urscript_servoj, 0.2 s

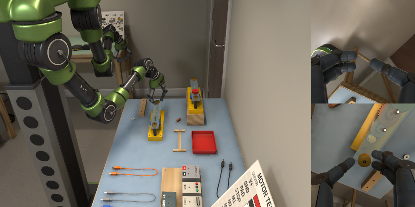R joints -63 23 85 -17 -73 -155, 376 285 99, 0 -1 -100, -80 -60 0, 31, tips 0 -25 146, 12 24 147, -12 23 147. L joints 95 22 94 35 -95 127, 100 759 142, 0 0 -100, 85 53 0, 22, tips 0 20 130, 12 -19 130, -12 -19 131. Torso joints 596. Base. Camera 499 -1005 851, -9 85 -51, 100 7 -5
servoj([-1.0952, 0.4096, 1.4880, -0.2999, -1.2661, -2.6986]) # right
rq_move(192) # right
set_thumb([0.000, -0.025, 0.146]) # right
set_index([0.012, 0.024, 0.147]) # right
set_middle([-0.012, 0.023, 0.147]) # right
servoj([1.6526, 0.3912, 1.6473, 0.6118, -1.6544, 2.2210]) # left
rq_move(211) # left
set_thumb([0.000, 0.020, 0.130]) # left
set_index([0.012, -0.019, 0.130]) # left
set_middle([-0.012, -0.019, 0.131]) # left
set_torso([0.596])
set_base([0.000, 0.000, 0.0000])

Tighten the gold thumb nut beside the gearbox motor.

servoj([-1.0763, 0.3995, 1.5041, -0.1996, -1.2337, -2.8413]) # right
set_thumb([0.000, -0.024, 0.146]) # right
set_index([0.012, 0.025, 0.146]) # right
rq_move(210) # left
set_base([0.000, 0.000, 0.0003])
